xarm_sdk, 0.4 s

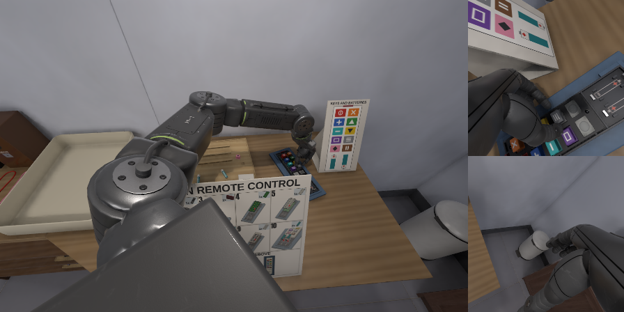R 505 -161 380, 0 0 -100, 100 0 0, 81, tips 13 -10 103, 18 89 104, 3 89 105, -11 90 102, -24 88 86. L 568 260 41, -35 -6 -93, -91 25 33, 14, tips 13 -21 104, 13 -58 105, 5 -36 59, -9 -34 51, -18 -34 46. Base. Head 53 49. Camera 101 62 599, 39 52 -76, 80 -61 0
right.set_servo_cartesian([505.4, -160.8, 379.5, -179.9, 0.0, 89.9])
right.set_gripper_position(850)
right.move_thumb(12.5, -10.3, 103.3)
right.move_index(17.8, 89.0, 104.3)
right.move_middle(3.3, 89.5, 105.3)
right.move_ring(-10.6, 89.9, 102.2)
right.move_little(-23.7, 87.8, 85.8)
left.set_servo_cartesian([568.1, 259.5, 41.4, 160.7, -8.3, -102.3])
left.set_gripper_position(144)
left.move_thumb(13.4, -20.9, 104.2)
left.move_index(13.3, -58.0, 105.3)
left.move_middle(5.1, -36.2, 58.8)
left.move_ring(-8.7, -34.1, 51.5)
left.move_little(-18.0, -33.8, 46.4)
base.move(0.0, 0.0, 0.0)
head.move(52.7, 49.3)

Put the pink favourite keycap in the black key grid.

right.set_servo_cartesian([505.3, -160.9, 379.5, -179.9, 0.0, 89.9])
left.set_servo_cartesian([555.3, 275.6, 64.2, 162.2, -7.3, -105.1])
left.set_gripper_position(154)
left.move_thumb(13.2, -20.5, 104.2)
left.move_index(13.1, -58.1, 105.3)
left.move_middle(5.1, -36.1, 62.0)
left.move_ring(-8.7, -34.1, 53.5)
left.move_little(-18.1, -33.8, 47.8)
base.move(0.0, 0.3, 0.0)
